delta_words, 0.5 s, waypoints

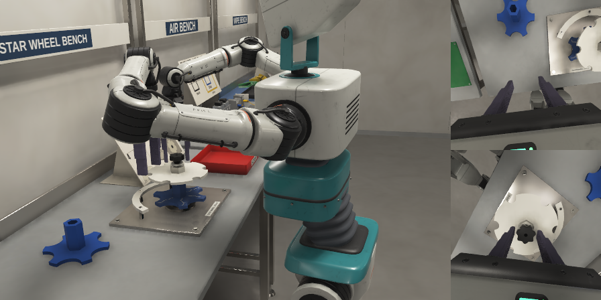R -171 447 1331, 0 100 0, -99 0 -17, 57. L -202 363 1026, 0 100 0, 28 0 96, 66. Base. Camera 629, -1 31 95, 100 3 0

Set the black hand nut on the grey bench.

R right 0 cw 11 close 24 L right 0 B500500500
